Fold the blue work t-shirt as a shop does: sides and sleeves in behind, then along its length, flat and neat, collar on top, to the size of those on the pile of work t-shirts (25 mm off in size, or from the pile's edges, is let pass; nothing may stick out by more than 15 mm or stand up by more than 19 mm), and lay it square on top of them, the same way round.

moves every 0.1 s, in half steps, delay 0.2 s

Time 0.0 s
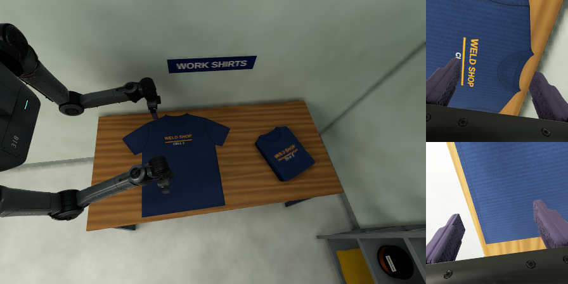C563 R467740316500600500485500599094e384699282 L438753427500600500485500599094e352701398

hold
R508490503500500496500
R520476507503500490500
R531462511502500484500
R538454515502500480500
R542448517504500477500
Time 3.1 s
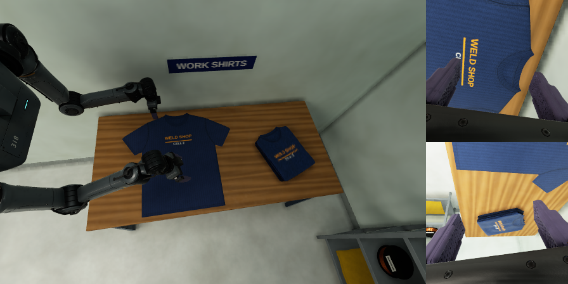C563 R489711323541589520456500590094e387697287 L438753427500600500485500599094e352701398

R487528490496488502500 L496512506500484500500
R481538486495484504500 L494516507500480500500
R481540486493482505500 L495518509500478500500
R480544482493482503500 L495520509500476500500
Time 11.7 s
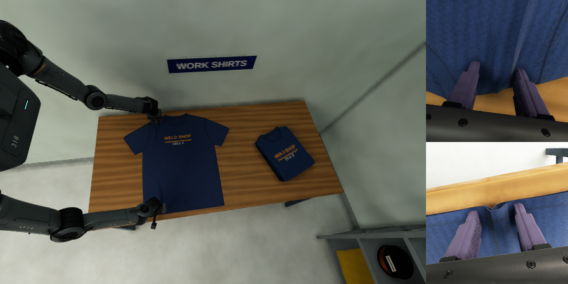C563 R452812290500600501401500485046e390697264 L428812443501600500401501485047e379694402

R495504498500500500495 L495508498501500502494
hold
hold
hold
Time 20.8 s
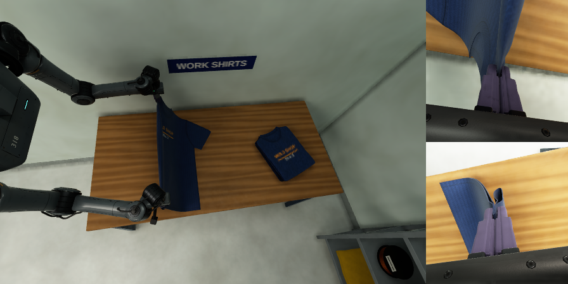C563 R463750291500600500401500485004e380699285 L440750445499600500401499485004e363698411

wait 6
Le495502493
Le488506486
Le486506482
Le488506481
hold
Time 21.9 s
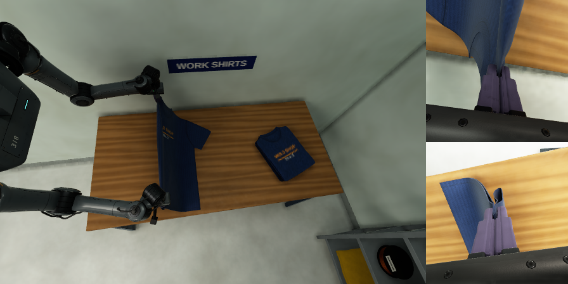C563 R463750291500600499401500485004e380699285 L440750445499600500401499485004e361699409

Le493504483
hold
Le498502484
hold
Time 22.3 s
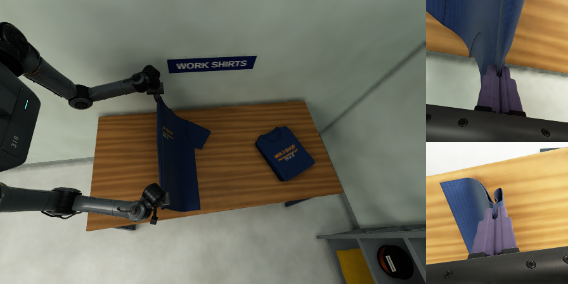C563 R463750291500600499401500485004e380699285 L440750445499600500401499485004e360700406

Le503502486
hold
Le508500488
L501500502
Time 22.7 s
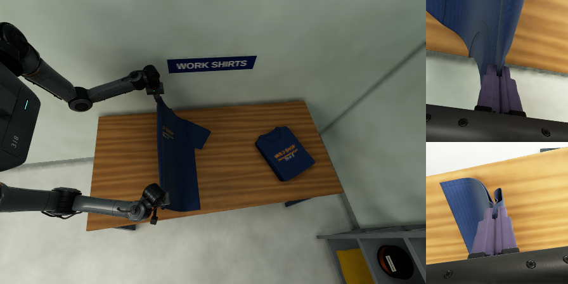C563 R463750291500600499401500485004e380699285 L440750445499600500401499485004e360700403

Le514498492
R499502498
R497508499 L498508501e505498496
R496516500500498500500 L496516500502502499500e496500500
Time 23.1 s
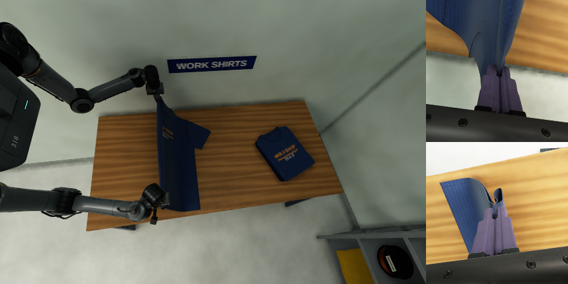C563 R463750291500600500401500485004e380699285 L440750445499600500401499485004e363700401

R493522499 L493520499e490502502
R491524499 L491522499
R490522497 L489522500
R488522498 L488522498
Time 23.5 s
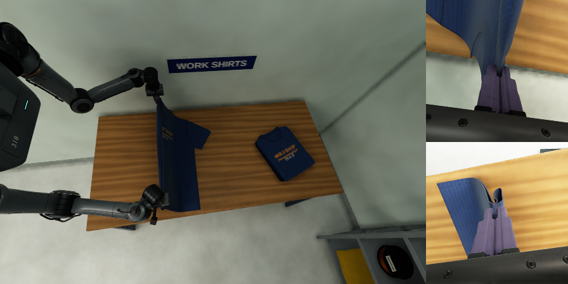C563 R462754291500600499401500484004e379700281 L438754445500600500401500486004e361700401

R486524497 L487522499499500498500
R483522496 L482522499
R480520498501500497500 L478522498501500497500
R477520496502500495500 L475520497502500495500
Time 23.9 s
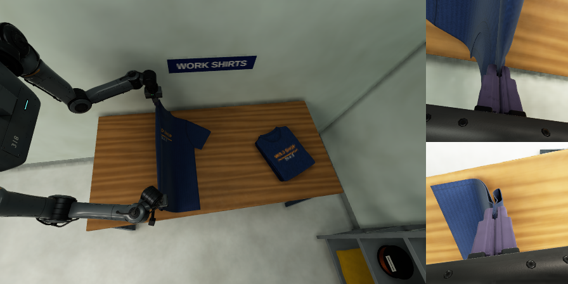C563 R459759290500600500401500484004e376701277 L435759445500600500401500486004e358701401

R472522494502500495500 L472522494502500495500
R470522495500500496500 L470522495502500495500
R470522495500500494500 L470522495501500493500
R470524495501500491500 L471522497501500491500
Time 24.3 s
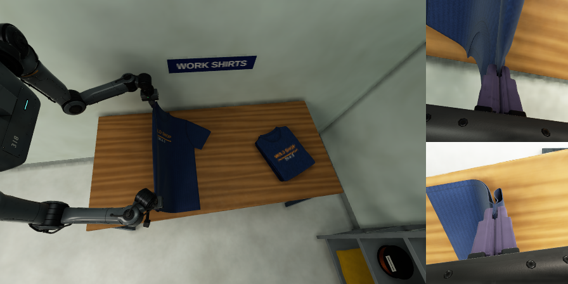C563 R453764289503600501401504484004e370702270 L429764444504600501401504486004e350702399

R470524495501500491500 L470524495501500493500
R472524494503500492500 L471524497501500493500
R472526494503500492500 L471526497501500491500
R472528494503500490500 L471528497502500488500
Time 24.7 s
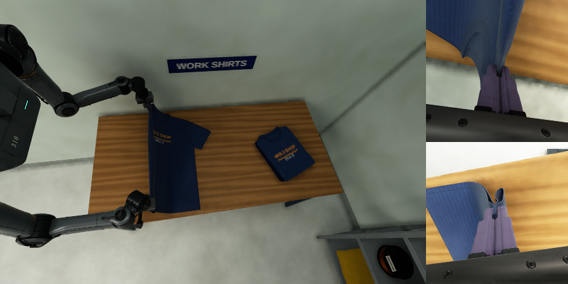C563 R446769288510600501402510485004e363701258 L423769443509600502402510485004e342702396

R472526494502500488500 L470528495502500488500e456496494
R470526495501500487500 L471526497502500488500
R471528497501500487500 L471526499503500486500
R472528494503500486500 L470528495503500486500
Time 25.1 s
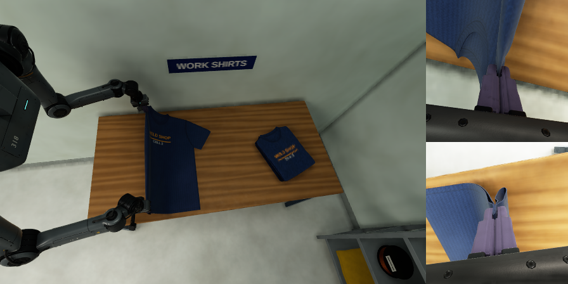C563 R440775288517598502403518485004e358696243 L416775442518598503403518486004e334701394

R472528494503500486500 L470528495503500486500
R470528495501500487500e484478461 L471526497501500487500e459490500
R470526495501500487500 L469526498501500487500e458490502
R470528495503500486500 L469528498503500486500
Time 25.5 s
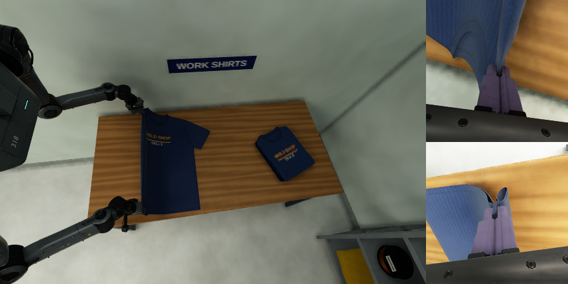C563 R433782286527596504405527485004e355691232 L410781441528596504405528486004e325699392

R471528492502500484500 L470528495503500486500
R472526494500500485500 L472526494503500486500
R471526497501500487500 L471528497503500486500
R472528494503500486500 L471528497503500486500
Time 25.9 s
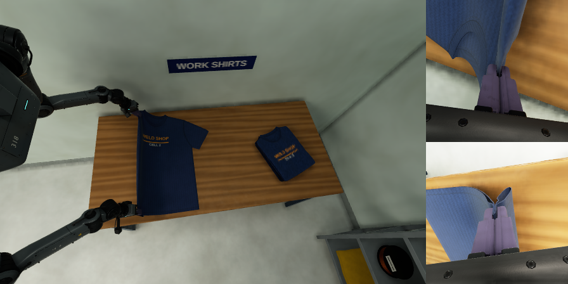C563 R427788286537593506408537486004e353689228 L403787440537593506408538487004e318697390

R472528494502500484500 L472526496503500486500
R472526494500500485500 L471526497503500486500
R472526496500500485500 L471526497502500484500
R474524495502500484500 L472526496502500484500
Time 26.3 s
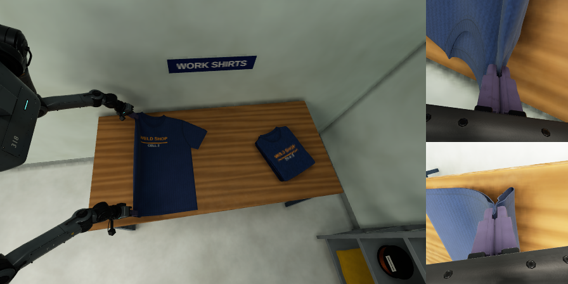C563 R420794284546588507413547486004e349688228 L397794439547588508413547487004e314696388

R472522496503500486500 L474524495503498486500
R472522496501500487500 L475522497503500486500
R474522495501500487500 L475520497501500487500
R475520497503500486500 L473518498501500487500
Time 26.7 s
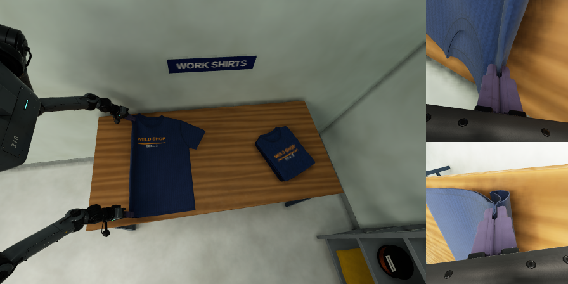C563 R414799283556583508418556487004e345689231 L391799438556582509419557488004e311695388

R474516495503500486500 L474516495503500486500
R474516495501500487500 L474516495503500486500
R475514497501500487500 L475514497502500488500
R478512498502500488500 L476512499502500488500
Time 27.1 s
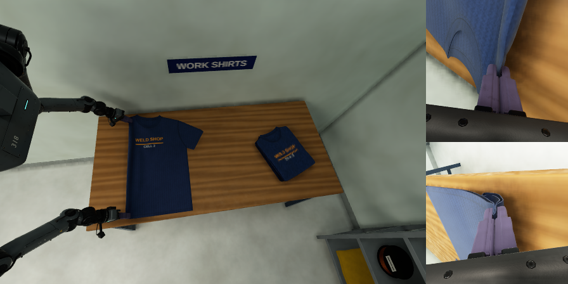C563 R409803283564576510425565488004e342691235 L385803437564576510425565489004e310694389

R479512496502502488500 L478512498502500488500
R479512496502502488500 L480512498502500488500
R480510498502500488500 L482510499502500488500
R481508497502500488500 L481510497502500488500
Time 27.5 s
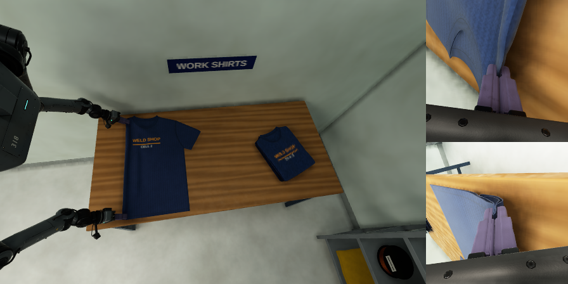C563 R404806282570570511431571489004e339692241 L381806436571570511431571490004e310694392

R483508496501500491500 L481508497501500491500
R486506497501500491500 L486506497501500493500
R493504499 L494502500
hold
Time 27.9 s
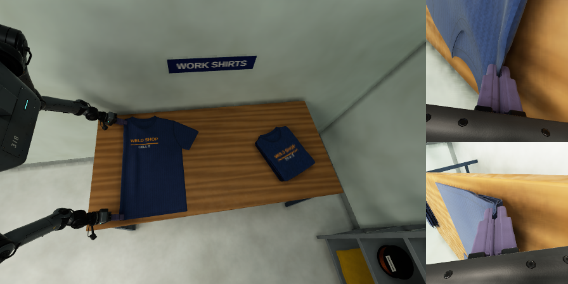C563 R400808281575565512436576490004e338693246 L377808436575565512436576491004e311695395

L500500500
hold
hold
hold
hold
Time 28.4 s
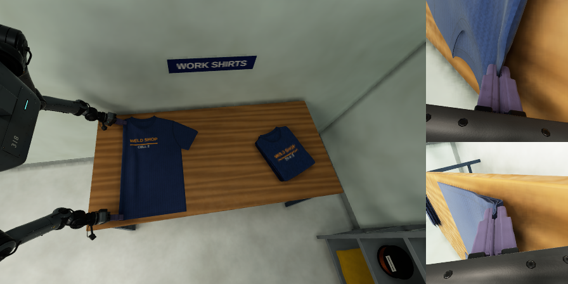C563 R400808281576564512437577490004e338694246 L377808436575565512436576491004e311695396

hold
hold
hold
R500500500500500500518 L500500500499498498518
hold
L500500500500500500500
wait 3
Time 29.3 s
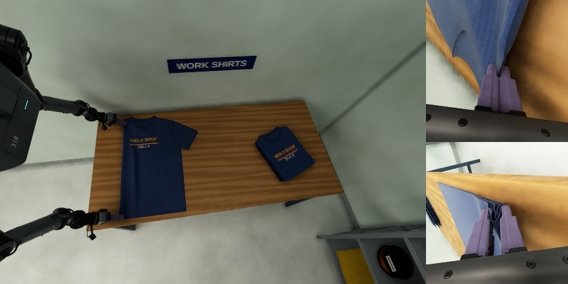C563 R400808281576564512436577490022e338694246 L377808436576564512436576490005e311695396

L500500500
hold
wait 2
R490496497500500500504 L491496499
R481492497500500500503 L481492497500500500503
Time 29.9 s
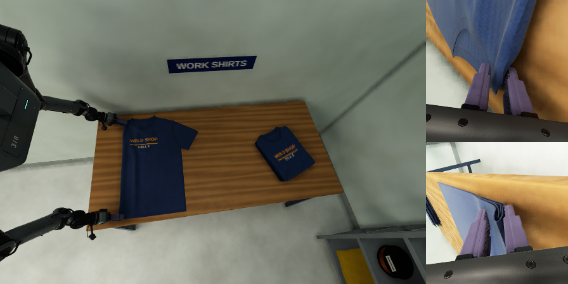C563 R400808281576564512437577490022e338694246 L376808436576564512436577491022e311695396

R474488495 L474490495
R474486495501500502506 L475486497500500500506
R475482497 L475482497
R472480496500500504509 L470478495500500504506
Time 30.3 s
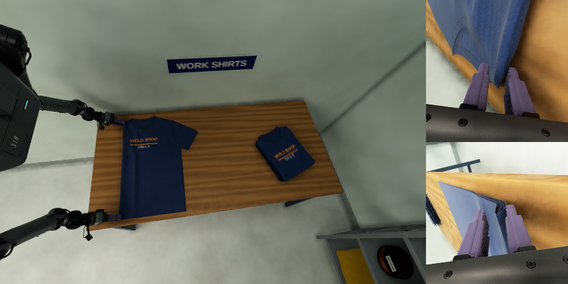C563 R395805281575565512436576490025e335692244 L372805435576564512436576491028e307693394

R470476495497500510500 L472476494497500510500
R474472495497500514507 L476474495497500514507
R488468498497500519500 L488468498497500519500
R500466500496502523507 L498466501496500523507
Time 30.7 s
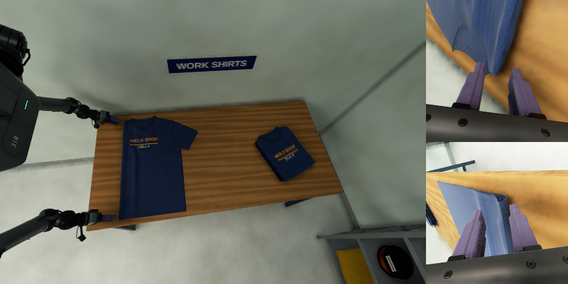C563 R389800280571570511431571489041e331687236 L366800434571570511431572490041e300689388

R507464501497500529500 L507464501496500528500
R512464504497500534505 L512464502496500532505
R518466501496500532500 L518466501495500535500
R519470505496500532503 L521470504496500532503
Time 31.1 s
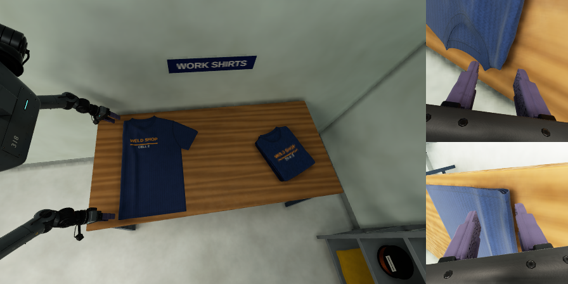C563 R390792280554584508417555488053e333680225 L366792434555583508418555487053e296685381

R521476504496500528500 L521478504496500528500
R523482504497500525503 L522484502497502525500
R526486505498500522500 L526484505496502523500
R532488504498500520500 L531486507496500521504
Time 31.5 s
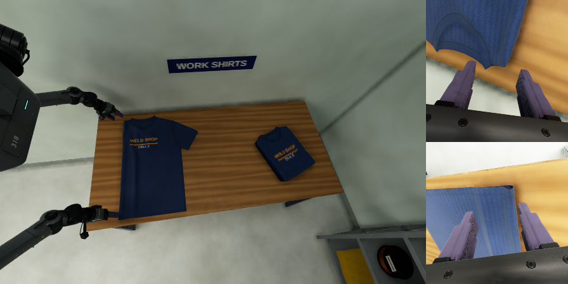C563 R394787281535594505407535486059e338679219 L371787435535593505408536486056e298687382

R532490504498500520500 L535488505497500519500
R536488505497500519503 L534488503499500518500
R535490505498500516500 L535490505498500516500
R535494505499500513500 L535494505497500514500
